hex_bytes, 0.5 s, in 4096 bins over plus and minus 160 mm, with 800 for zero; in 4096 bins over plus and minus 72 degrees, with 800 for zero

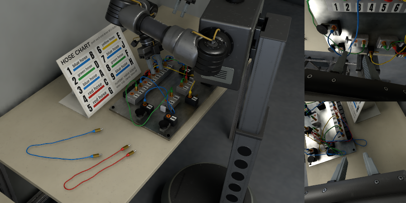R 150 988 1795, -38 82 -44, -75 0 66, 40. L 34 1044 1383, 31 89 -33, 74 0 68, 40. Base. Camera 1232, 1 67 74, 100 -1 0

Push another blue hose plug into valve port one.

800800800800800800A20A9526F6C99668E3B5FA29800800800
